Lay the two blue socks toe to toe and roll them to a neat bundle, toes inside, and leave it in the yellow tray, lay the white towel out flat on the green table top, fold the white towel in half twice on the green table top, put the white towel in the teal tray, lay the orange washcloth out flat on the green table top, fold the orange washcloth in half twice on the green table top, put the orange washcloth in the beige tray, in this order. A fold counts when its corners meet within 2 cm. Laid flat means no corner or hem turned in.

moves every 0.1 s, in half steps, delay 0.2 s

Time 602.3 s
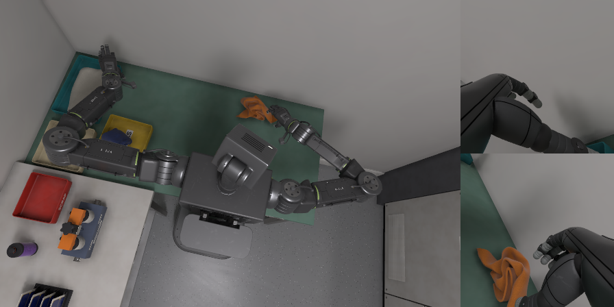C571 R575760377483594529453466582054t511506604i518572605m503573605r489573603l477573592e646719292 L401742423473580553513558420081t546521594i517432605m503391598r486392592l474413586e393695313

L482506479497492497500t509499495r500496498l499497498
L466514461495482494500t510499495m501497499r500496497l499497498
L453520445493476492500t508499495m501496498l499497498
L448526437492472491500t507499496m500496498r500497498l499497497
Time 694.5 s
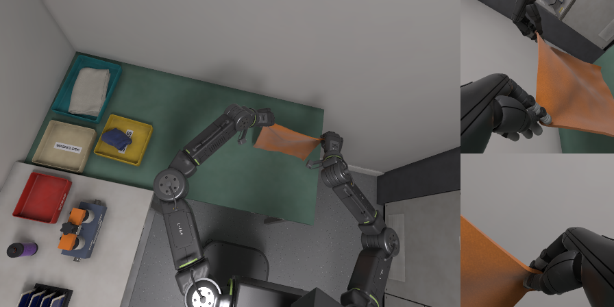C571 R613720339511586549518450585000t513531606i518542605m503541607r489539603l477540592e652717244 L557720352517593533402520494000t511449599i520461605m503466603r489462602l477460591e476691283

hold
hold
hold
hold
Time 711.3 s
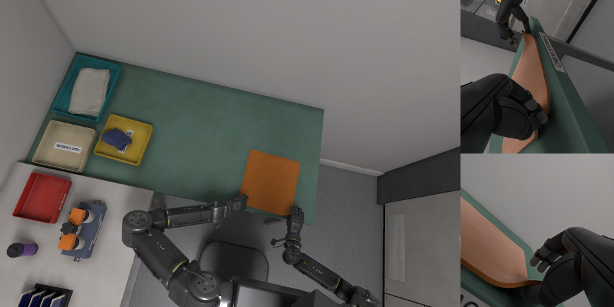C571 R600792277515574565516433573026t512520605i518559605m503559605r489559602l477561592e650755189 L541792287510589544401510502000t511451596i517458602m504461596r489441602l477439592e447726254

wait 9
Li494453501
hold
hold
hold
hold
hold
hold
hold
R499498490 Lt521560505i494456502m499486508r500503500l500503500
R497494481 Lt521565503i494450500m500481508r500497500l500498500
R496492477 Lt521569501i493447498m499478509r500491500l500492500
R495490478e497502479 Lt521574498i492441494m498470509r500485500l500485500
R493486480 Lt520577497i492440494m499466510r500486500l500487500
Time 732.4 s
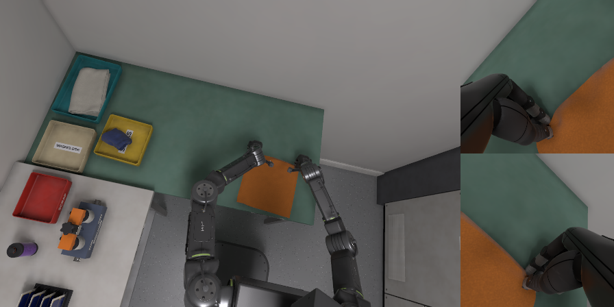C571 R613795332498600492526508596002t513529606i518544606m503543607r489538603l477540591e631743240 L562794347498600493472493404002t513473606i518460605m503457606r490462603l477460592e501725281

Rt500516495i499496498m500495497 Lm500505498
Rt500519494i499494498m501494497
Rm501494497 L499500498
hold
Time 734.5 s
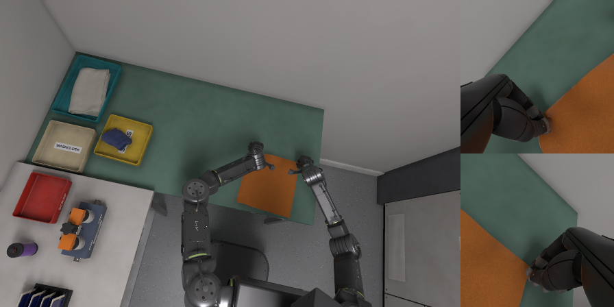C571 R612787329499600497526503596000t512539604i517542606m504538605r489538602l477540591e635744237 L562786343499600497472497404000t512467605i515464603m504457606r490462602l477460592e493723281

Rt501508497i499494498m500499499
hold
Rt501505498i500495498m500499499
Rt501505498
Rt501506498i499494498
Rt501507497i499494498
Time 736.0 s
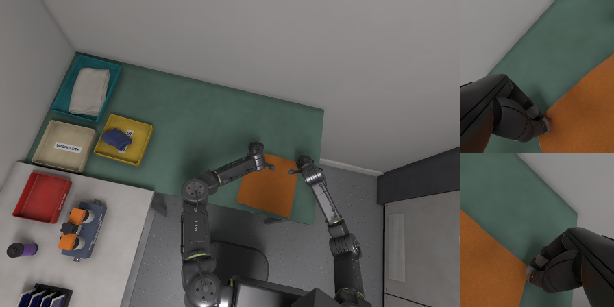C571 R612787330499600497526504597000t512536604i518545606m503544605r489546603l476547592e635744238 L562786343499600498472498404000t512467605i515464603m504457606r490462602l477460592e493723281

R493514516500494500500m501509499r501511499l501509499
R495516512500494500500l501504499
R495516510500494500500
R495514507500494500500
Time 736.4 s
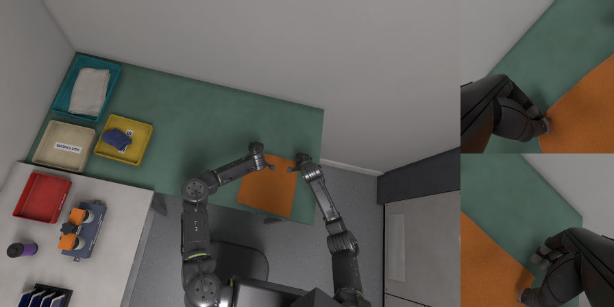C571 R611789333499600496523504597038t513514605i518565606m503565606r490566602l476566592e632743240 L562786343499600498472498404000t512467605i515464603m504457606r490462602l477460592e493723281

R497514503
R498514501
R499516498
R499516498
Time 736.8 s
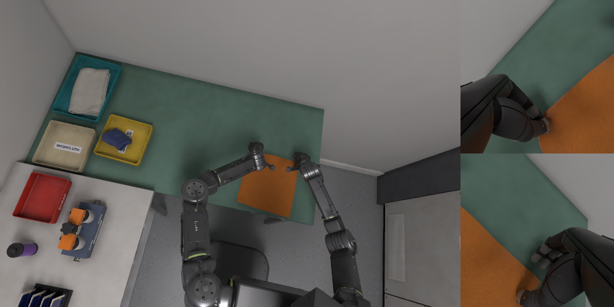C571 R610792334499600496520504598040t513513605i518565605m503565605r490566602l477568592e631743241 L562786343499600498472498404000t512467605i515464603m504457606r490462602l477460592e493723281

R499516498
R500514497
hold
hold
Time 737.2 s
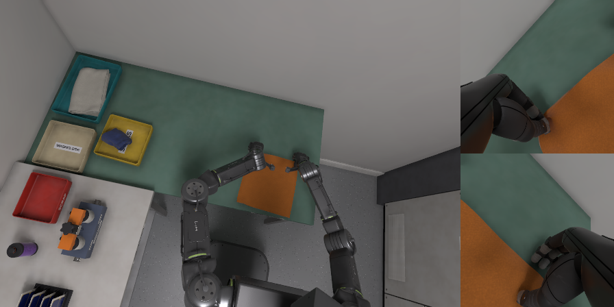C571 R610795334499600496520504598040t513513605i518565605m503565605r490566602l477568592e630743241 L562786343499600498472498404000t512467605i515464603m504457606r490462602l477460592e493723281

hold
R499502496t500505500i500496500m500496500r500497500l500496500
R498504494t500510500i500491500m500491500r500491500l500490500
R498504491t500503500i500498500m500499500r500493500l500494500
R498504491t501509498i499497499m500499499r500494500l500495500
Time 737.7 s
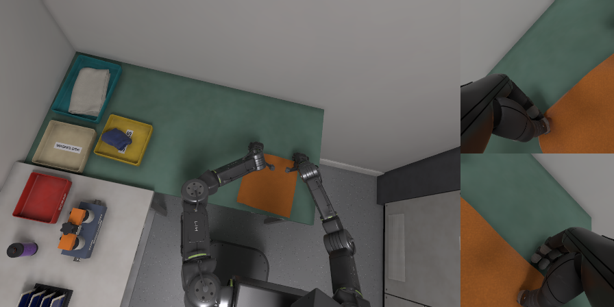C571 R610795334499600496520504598037t512514605i518564606m503563605r490565602l477565592e629743241 L562786343499600498472498404000t512467605i515464603m504457606r490462602l477460592e493723281

R499504493t502515497i499494499m500497499r500495500l500496500
R499502493t502517496i499491498m500495499
hold
Rt501508498i500496499m500496499r500497500l500498500
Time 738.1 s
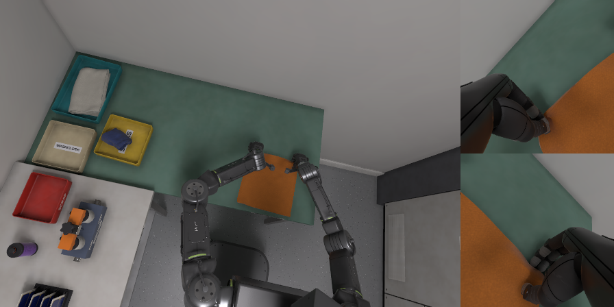C571 R610796333499600496520504598020t513525603i517557605m503559605r490556602l477558592e630744241 L562786343499600498472498404000t512467605i515464603m504457606r490462602l477460592e493723281

Ri500497500l500498500
Rt500503500m500497500r500497500l500497500
Rt500504499i500497499
R500500497i500496499m500497500r500498500l500497500
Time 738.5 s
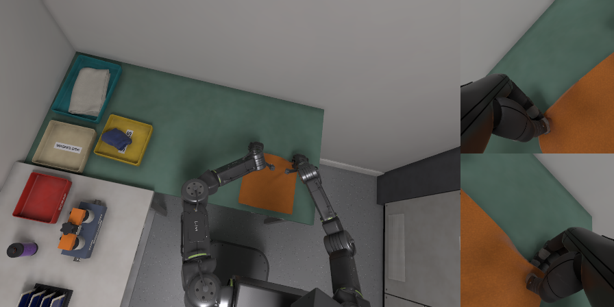C571 R610796333499600496520504598006t514534601i517552604m503554604r490553602l477555592e630744240 L562786343499600498472498404000t512467605i515464603m504457606r490462602l477460592e493723281

Rt500504499r500498500
R500500494
R498500491r500498500l500499500
R498500489t500501500i500497500l500499500
R498500489t499498501i500498500m500499500
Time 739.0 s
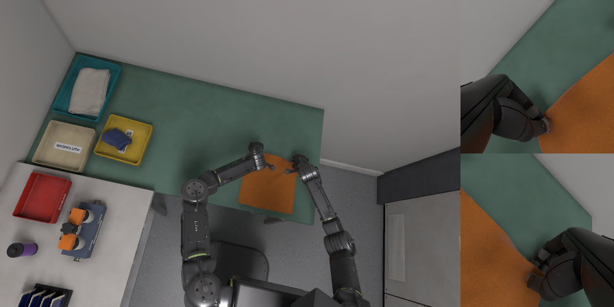C571 R610796333499600496520504598004t514535601i517551604m503553604r490550602l477552592e630744240 L562786343499600498472498404000t512467605i515464603m504457606r490462602l477460592e493723281

R499500490t499497501i500499500l500499500
R499500490t499496502m500500501r500499500l500499500
R498500489
Rt499496501i501500500
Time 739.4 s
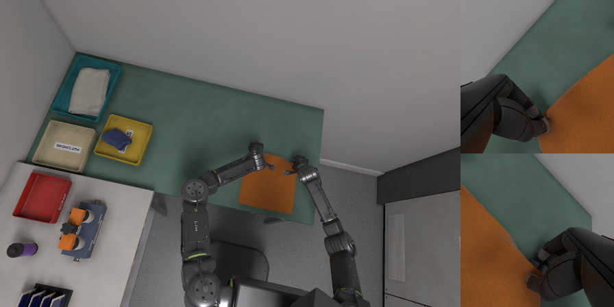C571 R609796332499600496520504598005t514534602i517551605m503552604r490549603l477550592e631745239 L562786343499600498472498404000t512467605i515464603m504457606r490462602l477460592e493723281

R498502491r500499500l500499500
Rt500496501
hold
hold
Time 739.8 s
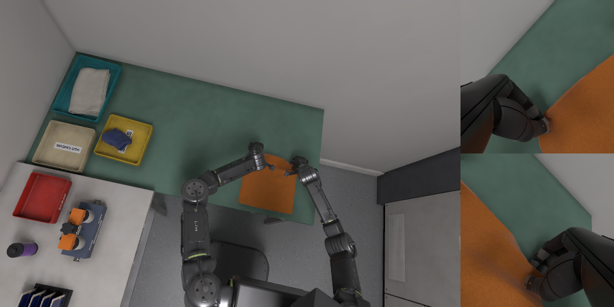C571 R609796331499600496520504598007t513532603i518551605m503552605r490548603l477549592e631745238 L562786343499600498472498404000t512467605i515464603m504457606r490462602l477460592e493723281

hold
Rt500497501
Rt500500501i499498500m500499500
R500500497t500506499i499496499m500498499
Rt501511496i499493498m500496498
Rt501512496i500493498m500496499r500498500l500499500
R500500497i500493498
Rt501510496i500493498
R499498496t501511496i500492498m501496499l500498500
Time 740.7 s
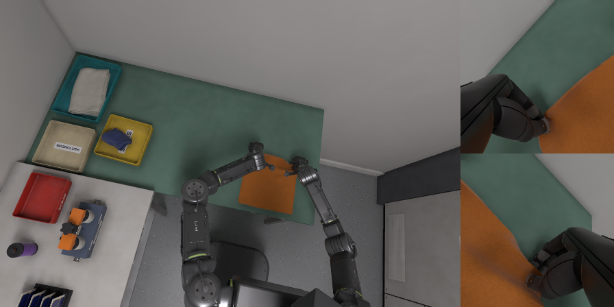C571 R609795330499600496520504598003t513535603i517550605m503550605r490547603l476549592e631745238 L562786343499600498472498404000t512467605i515464603m504457606r490462602l477460592e493723281

Rr500499500
hold
Rt501512495i499491497m500495498r500498500
Rl501499500
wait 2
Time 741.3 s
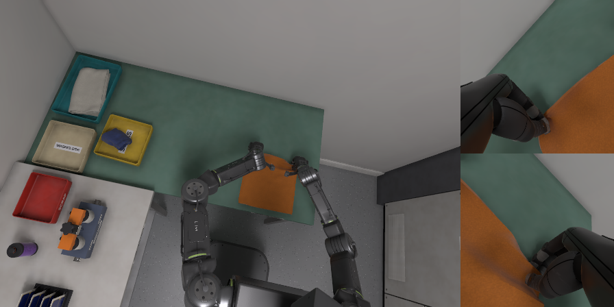C571 R609795330499600496520504598002t513535603i518549605m504549605r490545603l476546592e632746238 L562786343499600498472498404000t512467605i515464603m504457606r490462602l477460592e493723281

R502492496502500499500 L497498497
R503482495504502499500 L496496495503500500500
R506474495 L498494494
R506470495504504499500 L496492493504500499500
R506466492504504499500e517492498 L497490490504500499500
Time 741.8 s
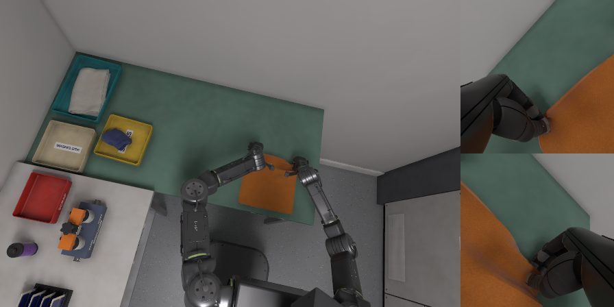C571 R609794330500600497520503598002t513535603i517549605m503549605r490544603l477546592e632746238 L561786343499600498472498404000t512467605i515464603m504457606r490462602l477460592e492723281

R505464490507504499500 L495488488506500498500
R503460485507504499500 L495482485506500498500
R501458480509504498500 L494478484509500498500
R499454474509504498500 L494472481509500498500
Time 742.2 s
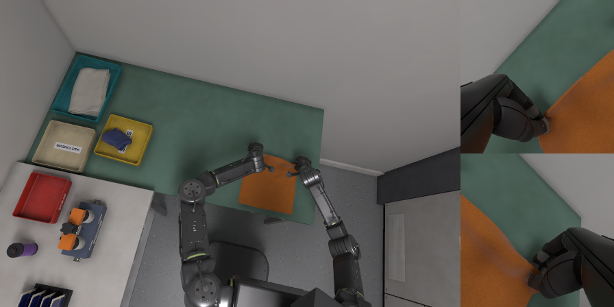C571 R610789329500600500522500597001t513535603i517549605m503549605r490544603l477546592e635745237 L561784341500600501472501404000t512467605i515464603m504457606r490462602l477460592e490723281

R501454470509504498500 L494470481509500498500e479488500
R500466476
L498486491
L499494496
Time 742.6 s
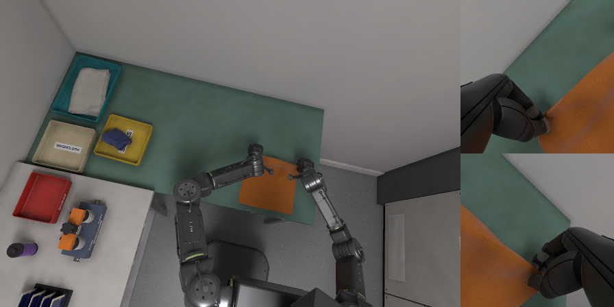C571 R610782325501600505524495597001t513535603i517549605m503548605r490544603l477546592e638746234 L560780339501600506472506404000t512467605i515464603m504457606r490462602l477460592e486722280

hold
hold
hold
hold
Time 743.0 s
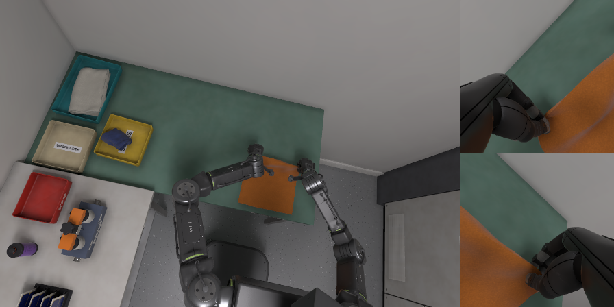C571 R610781325502600505525494597001t513535603i517549605m503548605r490544603l477546592e639746233 L560779339501600506472506404000t512467605i515464603m504457606r490462602l477460592e485721280

R500498497
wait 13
R497486487504500499500 L497486487504500499500
R495472475510500497500 L493472474510500497500
R493464467515500495500 L491464465515500495500
R490462461516500497500 L490462461517500496500
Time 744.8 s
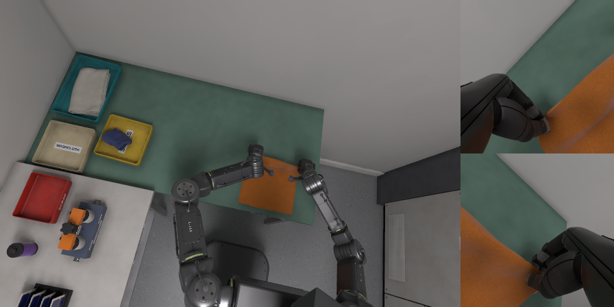C571 R610780324502600506525493597001t513535603i517549605m503548604r490544603l477546592e640746232 L560778338501600507472507404000t512467605i515464603m504457606r490462602l477460592e485721280

R489464459516500497500 L490466461517500496500
R489468459516500497500 L490470461516500494500
R490474458517500496500 L489476459515500495500
R489478457517500496500 L490478458515500495500
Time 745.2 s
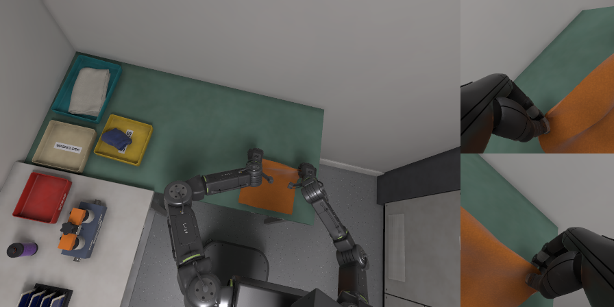C571 R608774318504599515525484596001t513535603i517549605m503548604r490544603l477546592e643747228 L559772332504599516473517405000t512467605i515464603m504457606r490462602l477460592e479721279

R489484457517500496500 L489482457517500496500
R486486456517498496500 L488486455519502494500e470506484
R486488456519498497500 L485490455518502493500
R485490455520498496500 L484492453519504492500
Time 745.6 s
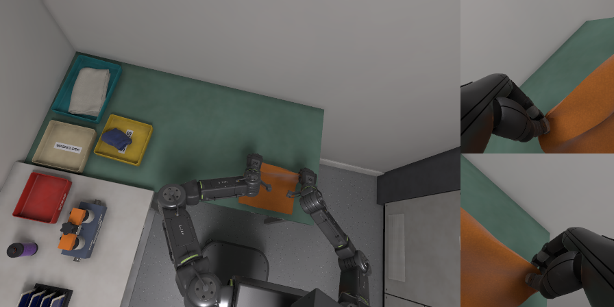C571 R607770312506597525524474594001t513535603i517549605m503548604r490544603l477546592e645749222 L557769326507597525473526407000t512467605i515464603m504457606r490462602l477460592e474722276

R486492454520500496500 L485492452519504492500
R488494452520498496500e514510459 L485494452520504493500
R488494452520498496500 L485494452520502493500
R488496452520498499500 L485498452518502493500
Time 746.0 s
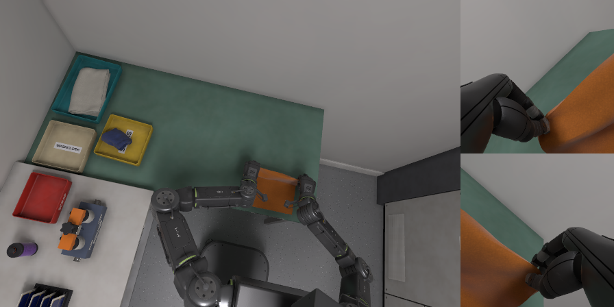C571 R605769306508593535523464590001t513535603i517549605m503548604r490544603l477546592e647752215 L555768319512593535473537411000t512467605i515464603m504457606r490462602l477460592e468724273

R488502452519500497500 L485500452518502493500
R486504454519500497500 L484504453518502493500e478514477
R486508456519498497500 L485510455518502493500
R488512455519498497500 L488514455518502493500
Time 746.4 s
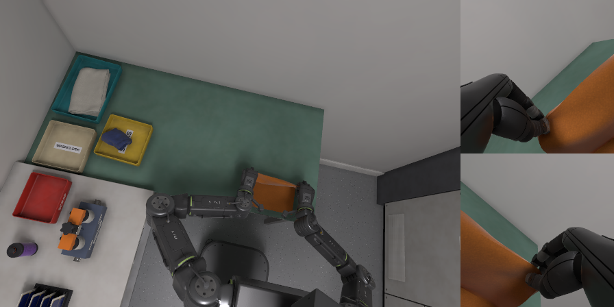C571 R603768299510589545521454586001t513535603i518549605m503548604r490544603l477546592e648753208 L552767312516588544473547416000t512467605i515464603m504457606r490462602l477460592e464727269

R489520454519498497500 L486520456518500493500
R489524454520500499500 L488524455518500493500
R489528454520500499500e501506452 L486528456518500493500e485542455
R489530457519500497500 L486528459518502493500e483546449
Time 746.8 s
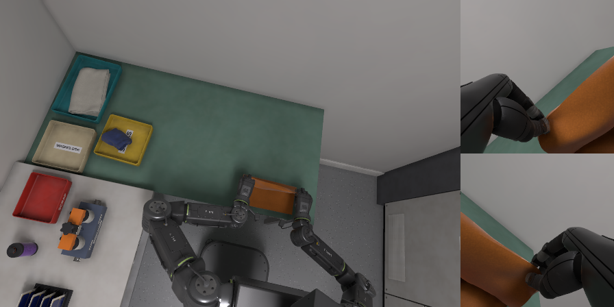C571 R601770292511583554520445581000t513535603i518549605m503548604r490544603l477546592e649755200 L550769306519583552475556421000t512467605i515464603m504457606r490462602l477460592e461730265

R492522470 L490522469
R494514481507498499500
hold
hold
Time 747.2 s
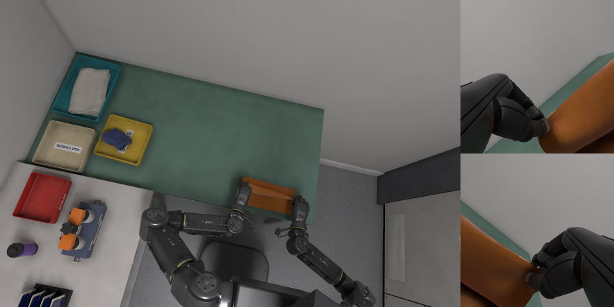C571 R599774287512578561519438576000t513536603i518549605m503548604r490544603l477546592e649756193 L548773300523578559476563426000t512467605i515464603m504457606r490462602l477460592e458736258

hold
hold
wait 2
R502488509 L501488507e499504496
R506478519 L504478517
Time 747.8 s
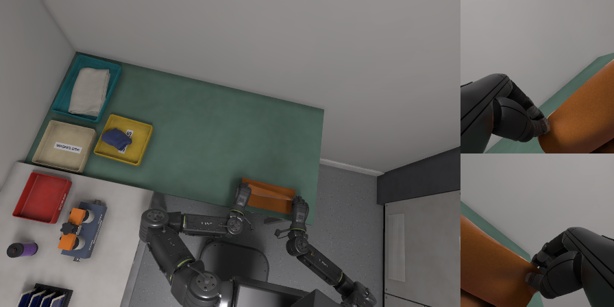C571 R599775286511578562518437575000t513536603i518549605m503548604r490544603l477546592e649756192 L548774300523577559476563426000t512467605i515464603m504457606r490462602l477460592e458737257

R508472528497500500500 L505472525e502500499
R507472533 L506470529498500501500
R507474533 L508474530
R507478533498500501500 L508476530
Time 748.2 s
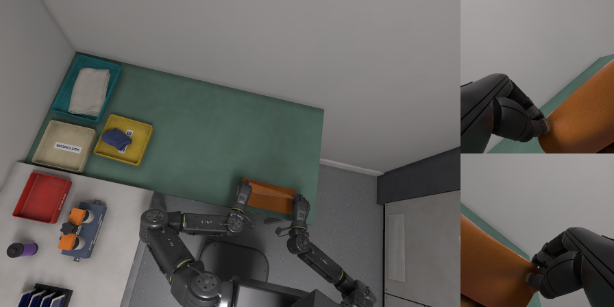C571 R600773289511578562518437576000t513536603i518549605m503548604r490544603l477546592e649756194 L549771302523577559476563426000t512467605i515464603m504457606r490462602l477460592e458737257

R509480535497500500500 L509480532497500500500
R509484535496502501500 L510482533496498501500
R510484536494502500500 L512482535494498502500
R510486536494502500500 L512484535495498504500
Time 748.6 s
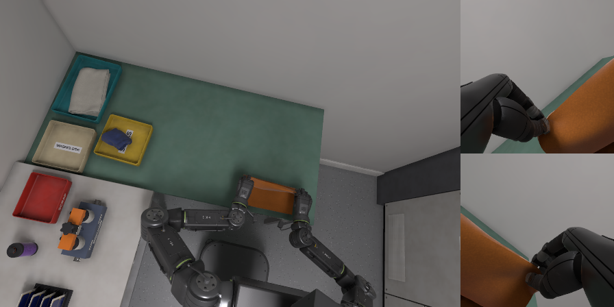C571 R601769294511579560519439577000t513536603i518549605m503548604r490544603l477546592e649755199 L550768307522578558476562425000t512467605i515464603m504457606r490462602l477460592e459736259

R510488536494502500500 L512486535495498504500
R511488538494502500500 L510488536495498504500
R510490539494502500500 L511490538494500502500
R510492539494500500500e500490537 L511490538494500502500e518486524
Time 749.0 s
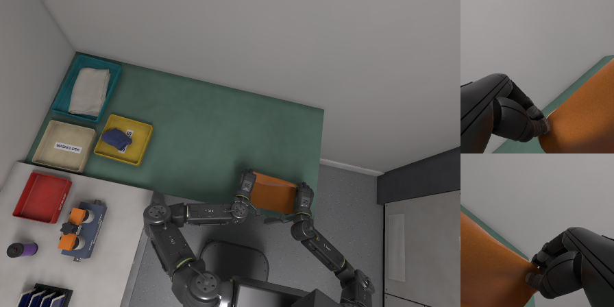C571 R603767300512581558519441578000t513536603i518549605m503548604r490544603l477546592e648755204 L552766313520580556476560423000t512467605i515464603m504457606r490462602l477460592e462735262

R507494526496500501500 L508494528
L503494516
hold
L500496500
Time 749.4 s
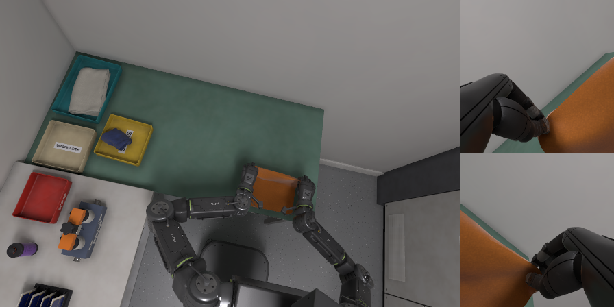C571 R604766306512583555520444580000t513536603i518549605m503548604r490544603l477546592e647754209 L554764319519582554475557421000t512467605i515464603m504457606r490462602l477460592e464733265

hold
hold
hold
hold
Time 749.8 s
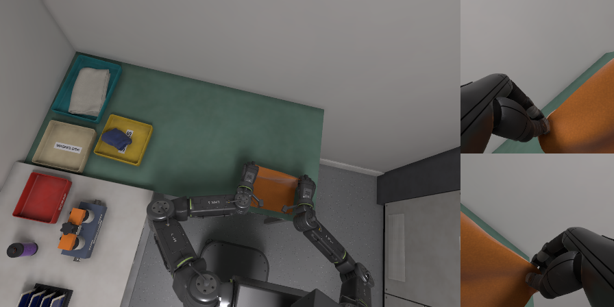C571 R605766307512583555520444580000t513536603i518549605m503548604r490544603l477546592e648753210 L554764320519583553475556421000t512467605i515464603m504457606r490462602l477460592e464733265

hold
R495502485502500499500 L495504485503500500500
R492506475504498499500 L492510472504500499500
R488512465506498498500 L489514462506500498500
R490514461507498499500 L485518458506500498500
